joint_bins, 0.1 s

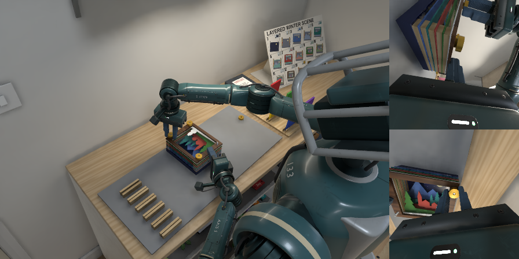R joints 84 -1 -82 38 -100 90 108, 606 -31 899, 1 0 -100, 93 36 1, 22. L joints 18 18 -64 112 -45 -40 -24, 444 -74 895, 85 -52 -5, 4 -3 100, 0. Torso joints 365. Base. Camera 9 515 1694, 48 -55 -69, -73 -68 3

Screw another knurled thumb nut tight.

128 128 128 128 128 128 132 32 128 128 128 128 128 128 128 1 128 128 128 128
